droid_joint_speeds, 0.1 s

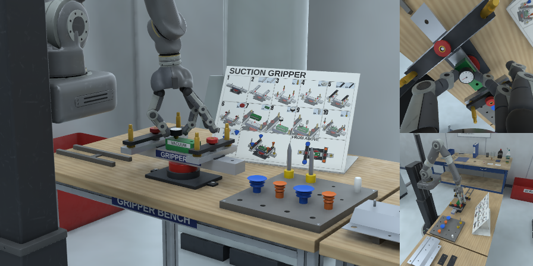R joints -8 29 -6 129 -7 22 41, 479 4 139, 5 -5 -100, 73 -68 7, 29, tips 0 -28 175, 30 95 176, 0 25 177, -30 98 176. Torso joints 940. Base. Camera -924 -1084 555, 79 57 -24, 58 -81 -1

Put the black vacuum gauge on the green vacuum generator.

[0.00, 0.00, 0.00, 0.00, 0.00, 0.00, 0.00, 0.89, 0.000, -0.050, 0.010, 0.000, 0.000, 0.000, 0.000, 0.071, 0.010, 0.000, 0.000, 0.000, 0.000, 0.000, 0.000, 0.00]
